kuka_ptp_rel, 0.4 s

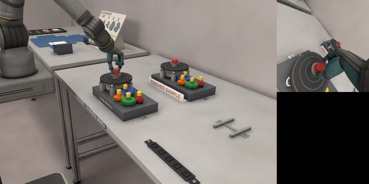R joints 78 20 39 121 42 27 -90, 411 -195 128, 0 0 -100, 98 21 0, 15, tips 10 18 105, 14 55 105, 5 38 58. Torso joints 576. Base. Camera -36 -1094 457, 48 78 -40, 85 -53 0

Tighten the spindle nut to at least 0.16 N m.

GRIP(21.2)
SET_thumb({thumb_x -1.5, thumb_y -16.2, thumb_z 2.8})
SET_index({index_x -1.8, index_y 14.6, index_z 3.7})
